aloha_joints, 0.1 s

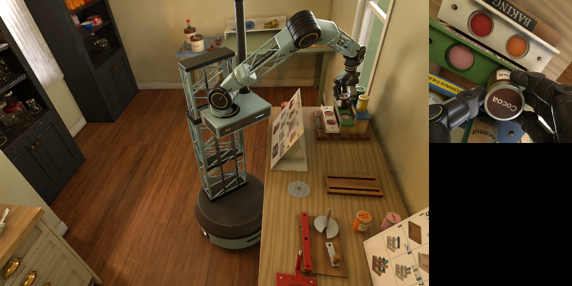R joints -39 46 47 95 -38 55 -70, 293 674 182, -1 2 -100, -98 19 2, 47, tips 0 -31 175, 30 21 177, 0 39 178, -30 23 177. Torso joints 580. Base. Camera 1201 -566 1084, -71 29 -64, 47 87 -12
[-0.683, 0.806, 0.815, 1.652, -0.669, 0.964, -1.223, 0.31, 0.000, -0.031, 0.175, 0.030, 0.021, 0.177, 0.000, 0.039, 0.178, -0.030, 0.023, 0.177, 0.580, 0.000, 0.000, 0.000]

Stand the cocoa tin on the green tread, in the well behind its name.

[-0.683, 0.806, 0.815, 1.653, -0.668, 0.965, -1.223, 0.21, 0.000, -0.022, 0.171, 0.030, 0.022, 0.176, 0.000, 0.034, 0.176, -0.030, 0.023, 0.176, 0.580, 0.000, 0.000, 0.000]
